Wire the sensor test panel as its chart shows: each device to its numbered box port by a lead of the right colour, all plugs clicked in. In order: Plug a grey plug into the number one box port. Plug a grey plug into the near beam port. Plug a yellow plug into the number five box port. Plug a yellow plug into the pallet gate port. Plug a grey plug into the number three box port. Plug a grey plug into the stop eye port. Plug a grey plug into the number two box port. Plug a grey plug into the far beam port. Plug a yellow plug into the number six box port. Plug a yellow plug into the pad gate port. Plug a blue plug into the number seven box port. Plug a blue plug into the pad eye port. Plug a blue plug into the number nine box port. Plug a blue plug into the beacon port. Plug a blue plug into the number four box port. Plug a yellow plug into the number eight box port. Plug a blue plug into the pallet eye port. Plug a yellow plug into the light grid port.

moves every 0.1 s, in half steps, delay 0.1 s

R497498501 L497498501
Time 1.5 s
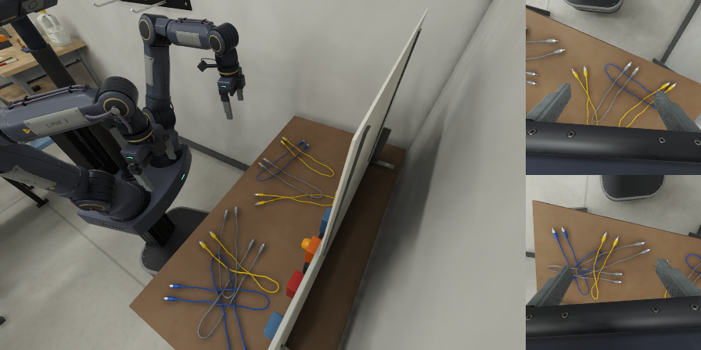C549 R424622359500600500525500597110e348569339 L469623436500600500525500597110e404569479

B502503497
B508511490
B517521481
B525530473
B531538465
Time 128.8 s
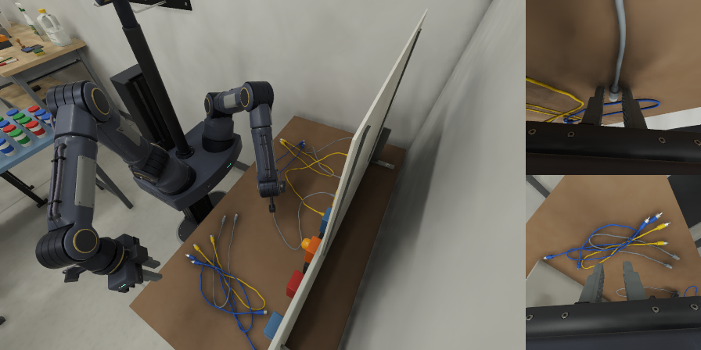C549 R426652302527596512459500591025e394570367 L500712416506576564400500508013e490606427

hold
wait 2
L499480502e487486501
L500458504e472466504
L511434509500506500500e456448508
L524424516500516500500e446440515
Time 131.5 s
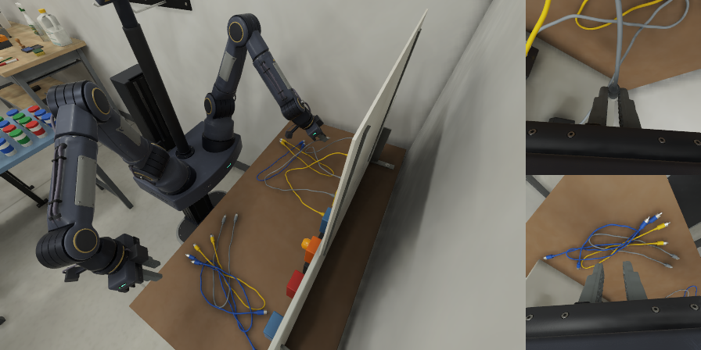C549 R426652302527596512459500591025e394570367 L562671449564576506491500600013e480572481

L552482530499538502500
L549484529499536502500
L549482529500536500500
L549482527501536498500
L547484528501536498500
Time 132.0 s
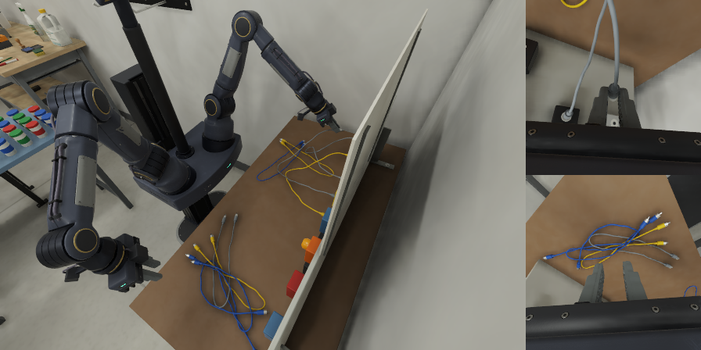C549 R426652302527596512459500591025e394570367 L575667456562577486522500598013e484575496

L545484527500536500500
L548484526500534500500
L553488520498532499500
L555494503499524497500
L552500485501512498500
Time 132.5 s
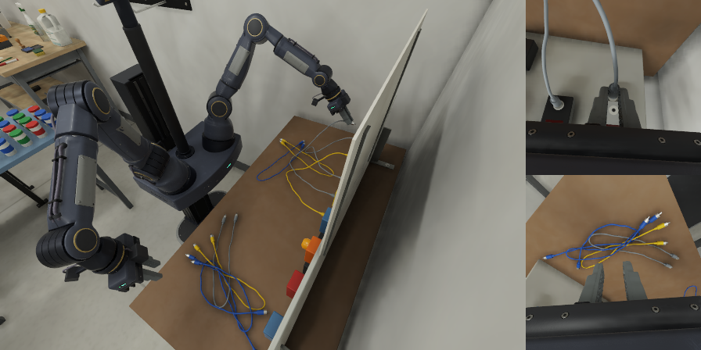C549 R426652302527596512459500591025e395570367 L590663462555577467550500586013e494587512

L545502475
L534500480
L518498488
L504498495
hold
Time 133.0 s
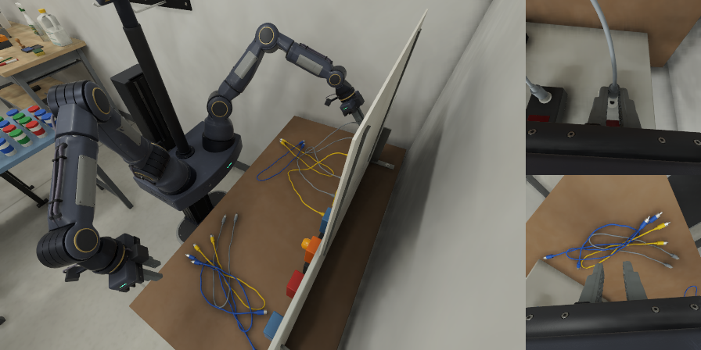C549 R426652302527596512459500591025e394570367 L599664457555577466553500585013e501592508

hold
L499498502
hold
L503498499498502499500
L506496496
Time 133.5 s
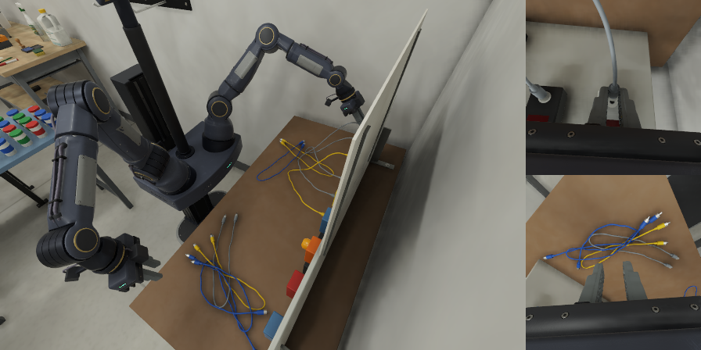C549 R426652302527596512459500591025e394570367 L600664457555576466553500585013e501592509

L509496495500502500500
L509496493
L512496492
L515498491
L517498490498500499500
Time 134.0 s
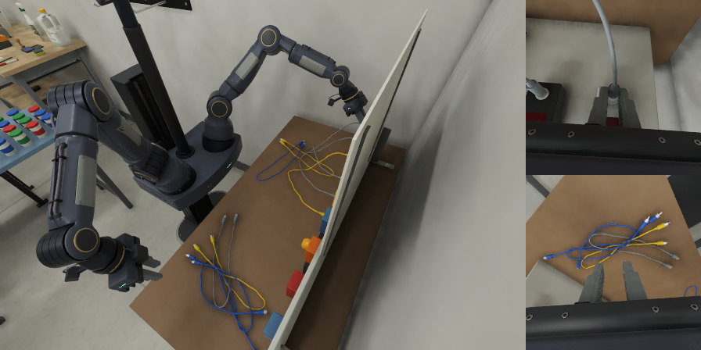C549 R426652302527596512459500591025e394570367 L603664455554577465554500584013e504594507

R500500500 L521498487
L521498487
hold
L509496495e504506506
L503496497
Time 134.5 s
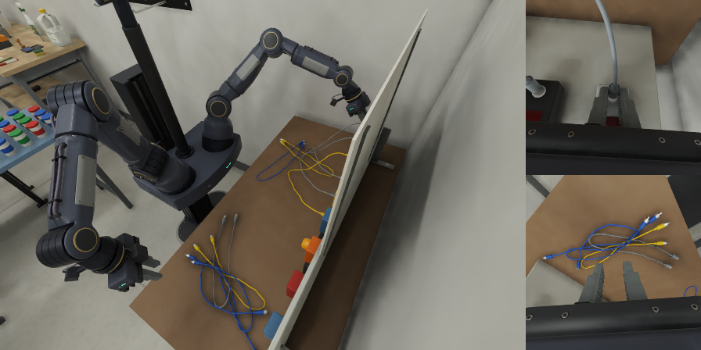C549 R426652302527596512459500591025e395570367 L604664454553578465554501584013e505596507

L500496500
L496496500
L495496502
hold
hold
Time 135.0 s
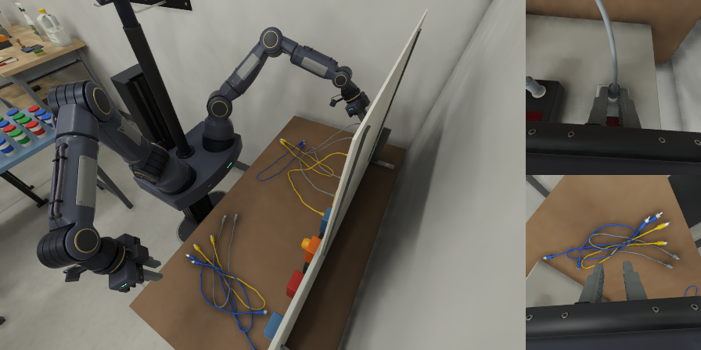C549 R426652302527596512459500591025e395570367 L604664454554576465554500584013e504595508

L496496500500500500512
hold
hold
hold
hold
hold
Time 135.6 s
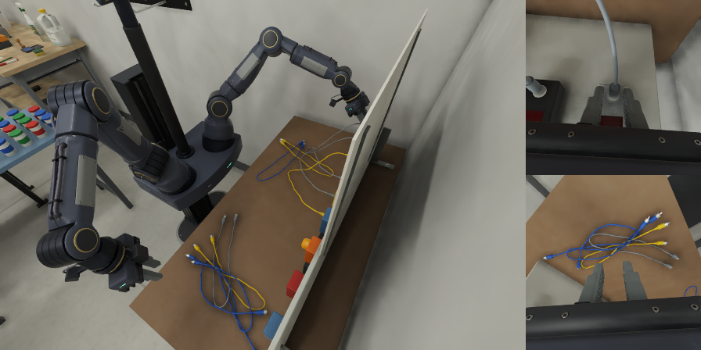C549 R426652302527596512459500591025e394569367 L603663454554576465554500584025e504595508

R500500500500502500491 L497496503
R502506501499508502500 L491482505
R504512502499514502500 L482468512
R506518502499522502500 L459462526
R510524502497528501500 L436462540500502500500
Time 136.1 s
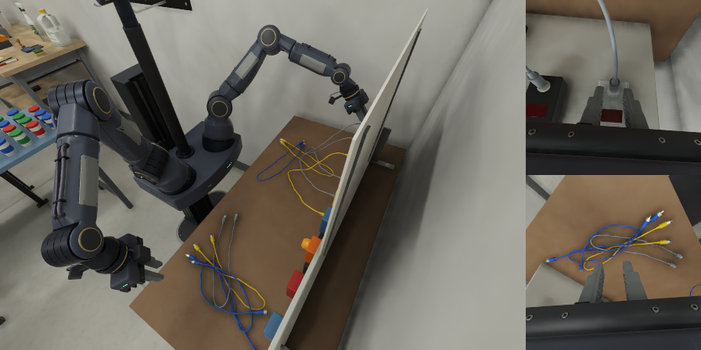C549 R427655302527596509469500595016e395569367 L599658457554576465554500584025e499591510

R513530501497532501500 L422466548501510503500
R513530501499534502500 L424478548504518506500
R514530502498536504500 L431490545507526509500
R514530502498536504500e526502506 L440496540509532510500
R514530502501536503500e533502505 L445500538509534510500
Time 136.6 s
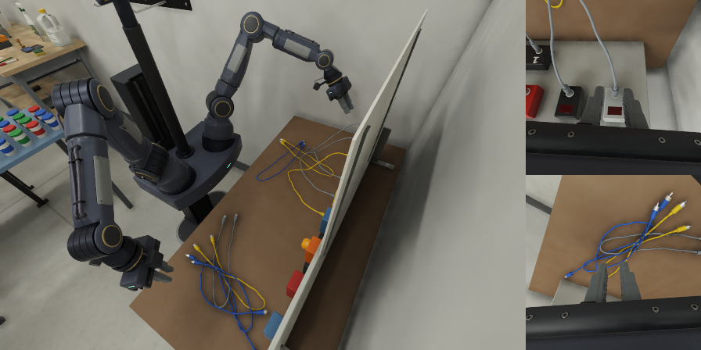C549 R431663302526597500498500600016e399569369 L582653469545580460566500575025e484583519

R513530501501536503500e533504503 L448500537509532510500
R511530500499536502500 L448498537511532511500
R512532503499536502500 L447498539511534509500
R512530503501534503500 L449498539512534507500
R512532503500534504500 L449498539512532507500
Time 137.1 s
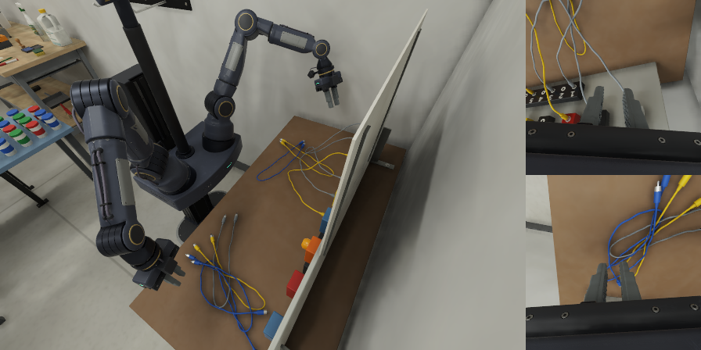C549 R435672302521597492535500594016e408571369 L566653480523588458588500548025e479582522

R513532501501536503500 L447498539512532507500
R513530501501536503500 L446498541513532505500
R512530503501536503500 L446498541513532505500
R512532503501536503500e554518505 L449498539514532504500
R512532503502534501500e554522505 L454498537512530503500
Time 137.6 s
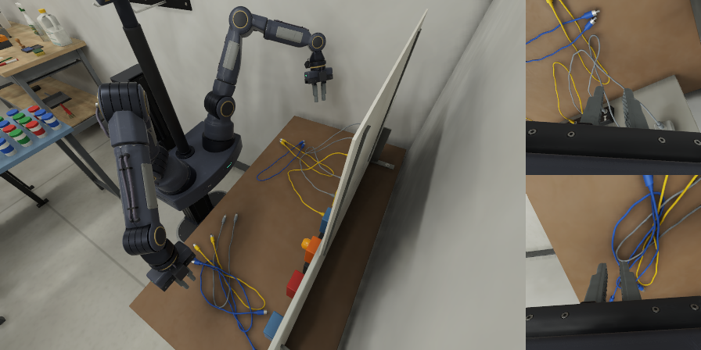C549 R439681303514598487565501576016e421574370 L553653491507593465598500520025e473579522

R512532503502534501500e552522504 L458498533510526502500
R512530503501536503500 L469498524508520501500
R514530504502536501500 L478498517506514500500
R514530504502534501500
R512532503502536501500 L495498502
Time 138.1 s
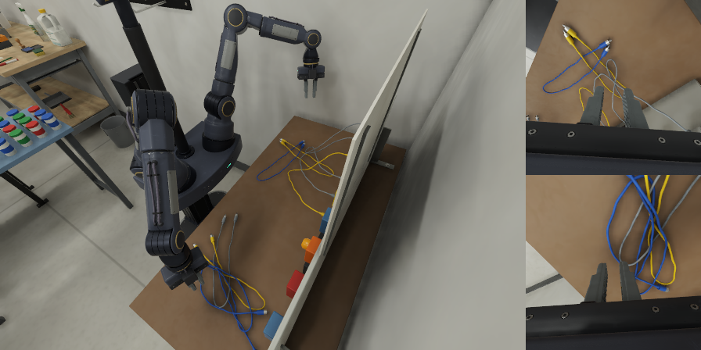C549 R443690303508599485586501550016e435581371 L546653497501595470600500503025e469576520

R512532503502536501500
R511532505504536502500
R511530505504532502500
R509532504503528499500
R506532502501520498500
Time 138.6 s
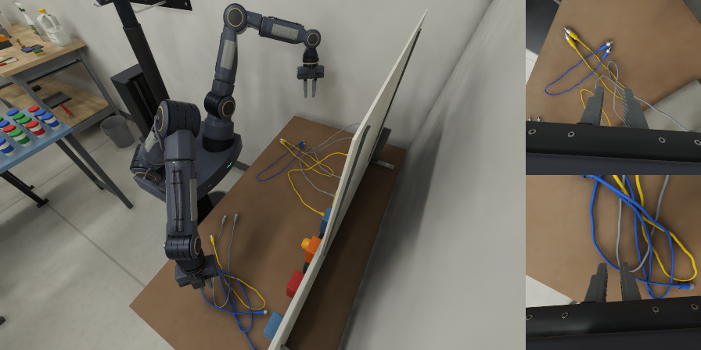C549 R447699304502599486598501521016e446590372 L546653497501595470600500503025e469576520

R502528501500510500500
R500516500
hold
hold
hold
